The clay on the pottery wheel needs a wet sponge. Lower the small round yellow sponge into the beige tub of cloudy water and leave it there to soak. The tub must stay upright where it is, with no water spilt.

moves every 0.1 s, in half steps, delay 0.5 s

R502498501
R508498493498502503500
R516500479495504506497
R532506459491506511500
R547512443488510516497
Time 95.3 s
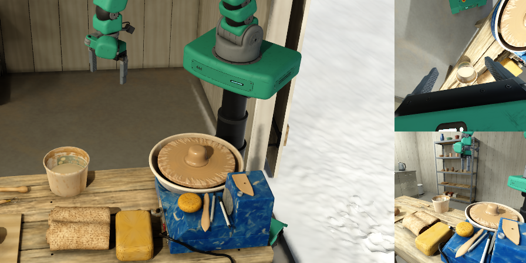C534 R445741674500600499583500445110e482640707

R558514428483514519500
R564516423483514519500
R567518420482514517500
R570520420485514513495
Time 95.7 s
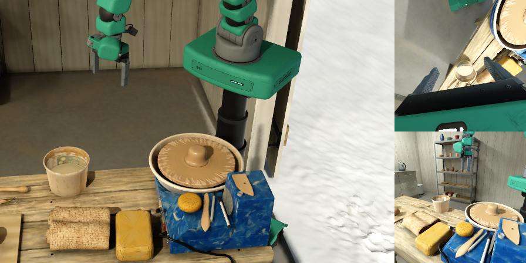C534 R448742669495600496582502443107e486640704

R568520421487514510500
R568520419489514507500
R571522421492514501500
R571522421493514499495
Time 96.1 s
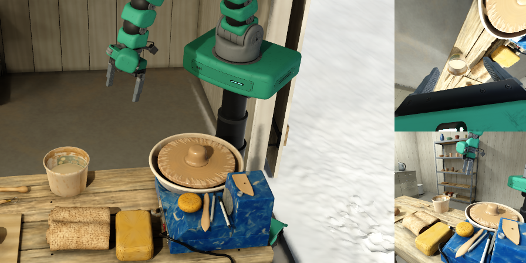C534 R461747653481597486575505434104e503640693

R571524421494514498500
R571526421497514498497
R573528422497514498500
R570526423494514498500
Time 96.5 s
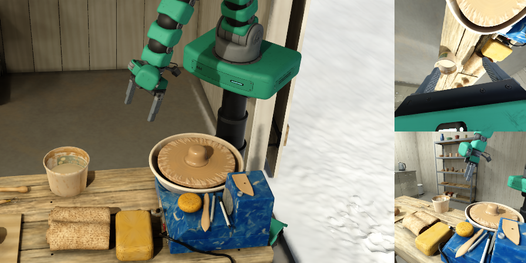C534 R476752636474595482567504426099e519646679

R570528423494514498500
R570530423496514499495
R570530420497514498500
R570534420495514496500
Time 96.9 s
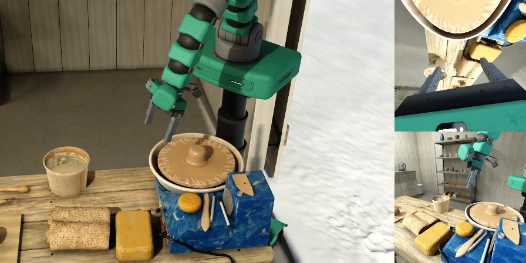C534 R491759619473595483559502419091e533654666

R562538427495514496500
R558540431494512498497
R541538443
R521536463497502498500
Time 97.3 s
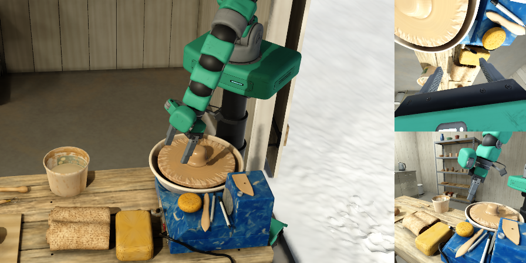C534 R506765603472595484550500413086e544665656

R505522481
R502510494
hold
hold
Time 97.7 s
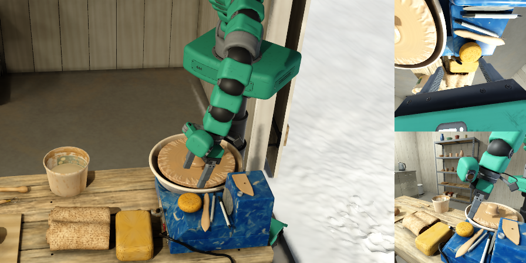C534 R518774589471595485542499409083e545678648

hold
hold
hold
R502494501
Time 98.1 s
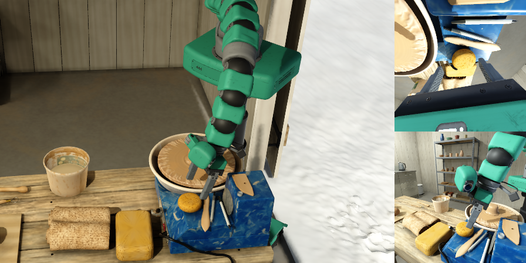C534 R518778586472595485542498409083e544682646

hold
hold
hold
R496504495
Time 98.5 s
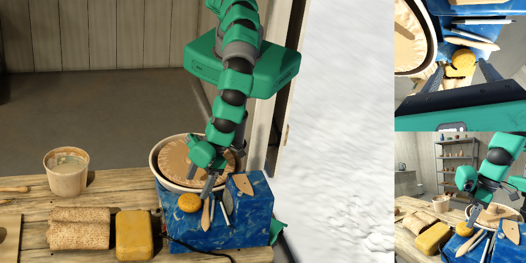C534 R518778586472595484542497409083e544682646

R490512487
R485526483
R487534485
R490534490
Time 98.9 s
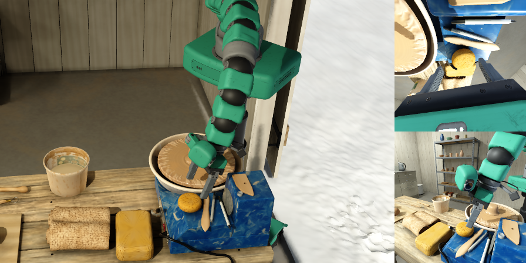C534 R518777586472595484542497409083e544681646

R492528494
R492518497
R494512498
R497506500
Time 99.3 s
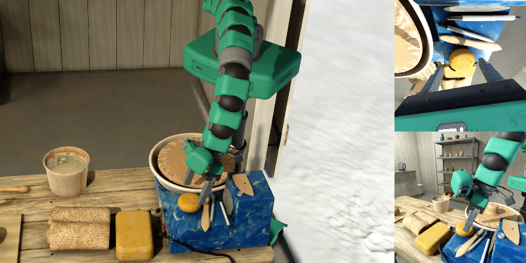C534 R516783583472595485542498409083e539688644

hold
R502498501500500500473
hold
R502496501
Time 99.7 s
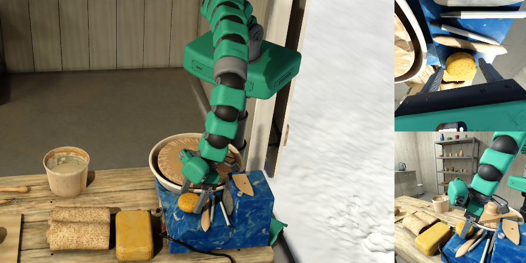C534 R514788582472595485542498409083e537692642

hold
hold
hold
hold
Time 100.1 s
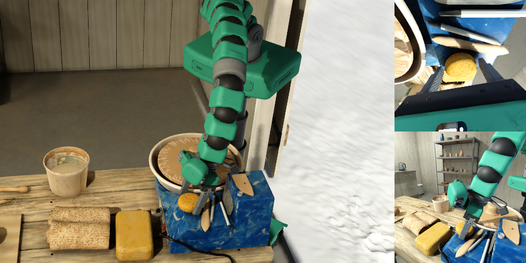C534 R514789582472595485542498409082e537693642

hold
R499480502
R494462505
R477442513500498500500
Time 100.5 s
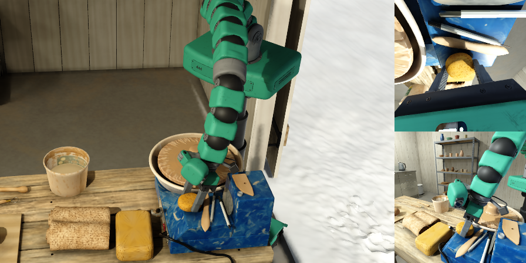C534 R514789582472595485542497409057e537692642

R457434523500496500500
R435442535500494500500
R420462547502492501500
R408476553503492500500
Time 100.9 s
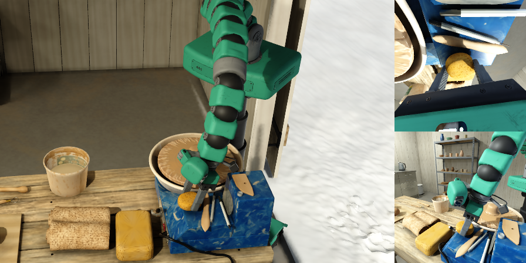C534 R513785582472595484542497409057e537690643

R407484552503492500500
R406492553502492501500
R404492552500490503500
R406498556502490501500
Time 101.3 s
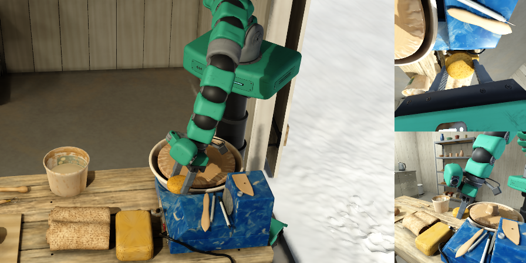C534 R501775589473595483546497411057e533678648

R410500551502490501500
R407500552502490501500
R407502555502492501500
R408504553502492501500
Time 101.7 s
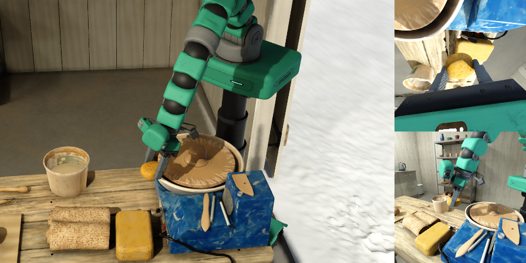C534 R480774600474595482552498414057e520673653

R408504550502490501500
R405504551500490500500
R408506550500492500500
R410508551499492502500
